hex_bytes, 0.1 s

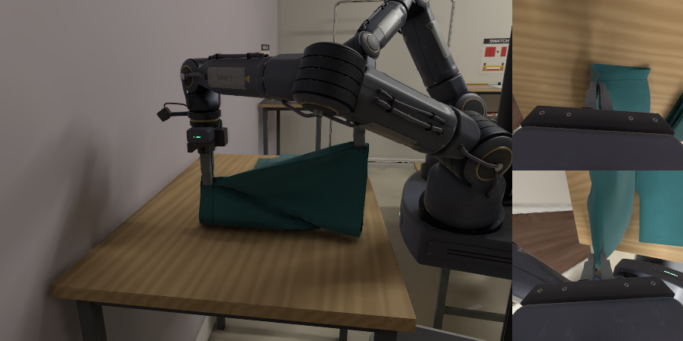R 206 185 775, -10 80 -60, 14 60 78, 9. L -111 271 821, 0 100 0, 18 0 98, 5. Base. Camera 381, -1 30 96, 100 2 0

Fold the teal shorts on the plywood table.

7FB7E1816800800800F207FA7C67F9800800800FFF8047D97FA
